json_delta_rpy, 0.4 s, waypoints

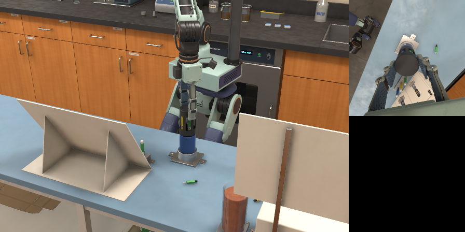R 493 285 1002, 1 0 -100, 53 85 0, 56. Camera 1574 1042 1691, -70 -53 -48, -60 80 -1

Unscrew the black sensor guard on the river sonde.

{"arm": {"position": {"x": 0.6, "y": 0.2, "z": -0.7}, "rotation": {"roll": -0.1, "pitch": 0.4, "yaw": 51.6}, "grip": 0.34}}
